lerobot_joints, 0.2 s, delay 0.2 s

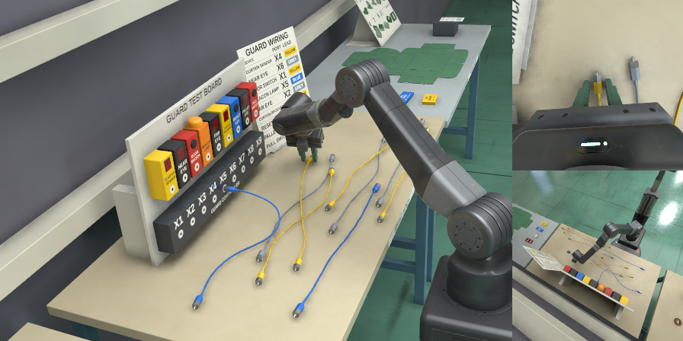R joints 27 61 52 -22 56 67, 643 -444 17, 4 -37 -93, -99 -11 0, 28. Torso joints 380. Base. Camera -36 1201 914, 42 -78 -46, -90 -42 -10
{"j1.pos": 27.0, "j2.pos": 61.1, "j3.pos": 52.2, "j4.pos": -22.2, "j5.pos": 56.1, "j6.pos": 67.5, "grip.pos": 26, "t1.pos": 380.3, "forward.pos": 0.0, "left.pos": 0.0, "turn_left.pos": 0.0}

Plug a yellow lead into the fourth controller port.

{"j1.pos": 27.0, "j2.pos": 61.1, "j3.pos": 52.2, "j4.pos": -22.2, "j5.pos": 56.1, "j6.pos": 67.4, "grip.pos": 0, "t1.pos": 380.3, "forward.pos": 0.0, "left.pos": 0.0, "turn_left.pos": 0.0}
